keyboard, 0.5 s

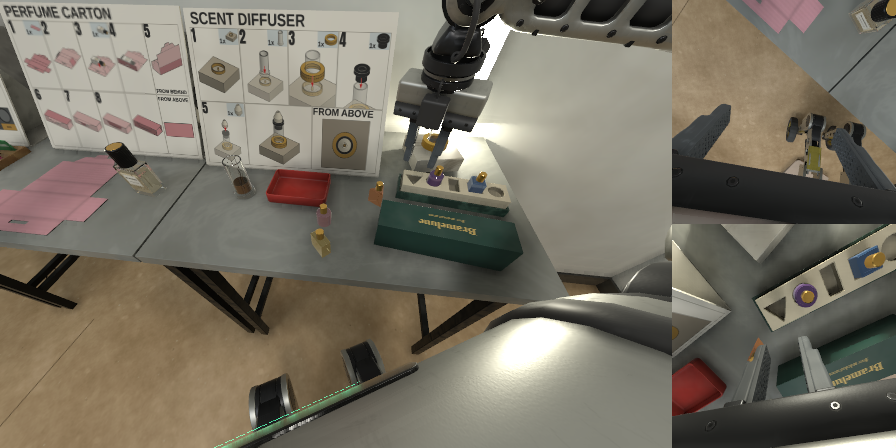R 148 233 336, 4 100 6, 87 -1 -49, 32. L -479 91 167, 0 100 0, 94 0 34, 110. Base. Head -20 52. Camera 346, 0 78 62, 100 0 0

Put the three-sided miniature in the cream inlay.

R> a56 f22 k3 q4 j1
